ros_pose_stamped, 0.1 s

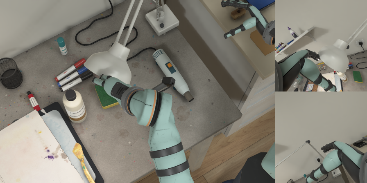R 374 -356 1238, 93 20 -30, 23 -97 6, 81, tips 13 -10 103, 18 89 104, 3 90 105. L 607 -65 1272, 15 -27 -95, -94 25 -22, 81, tips 13 11 103, 17 -85 104, 4 -90 105. Camera 434 371 2304, 11 -39 -91, -97 -24 -1
right_pose: {position: {x: 0.3744, y: -0.3558, z: 1.2383}, orientation: {x: -0.798, y: -0.113, z: -0.590, w: 0.045}}
right_gripper: {position: 0.0806}
right_thumb: {thumb_x: 0.0126, thumb_y: -0.0103, thumb_z: 0.1033}
right_index: {index_x: 0.0178, index_y: 0.0890, index_z: 0.1043}
right_middle: {middle_x: 0.0034, middle_y: 0.0896, middle_z: 0.1053}
left_pose: {position: {x: 0.6073, y: -0.0651, z: 1.2715}, orientation: {x: 0.593, y: -0.790, z: 0.154, w: 0.023}}
left_gripper: {position: 0.0806}
left_thumb: {thumb_x: 0.0127, thumb_y: 0.0107, thumb_z: 0.1030}
left_index: {index_x: 0.0170, index_y: -0.0847, index_z: 0.1044}
left_middle: {middle_x: 0.0039, middle_y: -0.0900, middle_z: 0.1050}

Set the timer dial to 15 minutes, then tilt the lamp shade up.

right_pose: {position: {x: 0.3739, y: -0.3571, z: 1.2381}, orientation: {x: -0.798, y: -0.113, z: -0.590, w: 0.046}}
left_pose: {position: {x: 0.6066, y: -0.0683, z: 1.2710}, orientation: {x: 0.591, y: -0.791, z: 0.154, w: 0.021}}
left_thumb: {thumb_x: 0.0126, thumb_y: 0.0106, thumb_z: 0.1030}
left_index: {index_x: 0.0200, index_y: -0.0807, index_z: 0.1064}
left_middle: {middle_x: 0.0039, middle_y: -0.0901, middle_z: 0.1050}
